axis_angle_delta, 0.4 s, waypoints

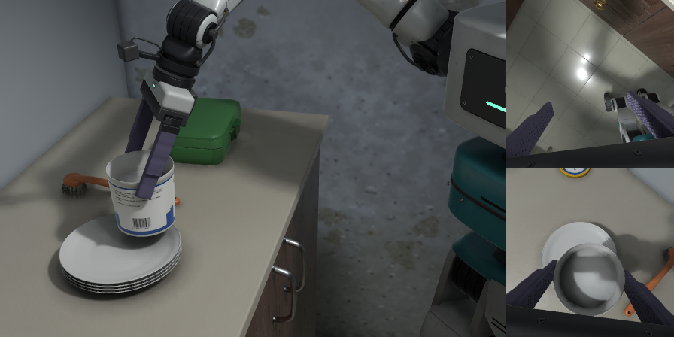R 578 -363 153, 42 -7 -90, -17 -99 0, 108. L 419 335 301, 0 0 -100, 0 -100 0, 128. Camera 850 528 669, -42 -76 -49, -87 49 -3

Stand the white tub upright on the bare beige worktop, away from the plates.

right position: -15.5 -4.4 -0.9; rotation: 0.00 0.01 -1.00 26.5; gripper: 10.4
left position: 0.0 0.0 0.0
